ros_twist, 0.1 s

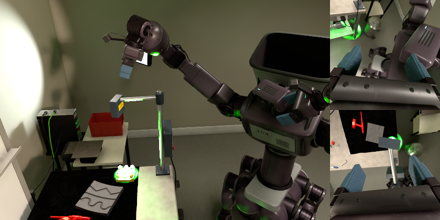R 669 -467 535, 31 -22 -93, -67 -74 -5, 94. L 398 69 432, -8 -79 -61, -93 -16 34, 94. Camera 1251 277 862, -65 -60 -48, -67 74 -3

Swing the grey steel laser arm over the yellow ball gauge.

finished: true
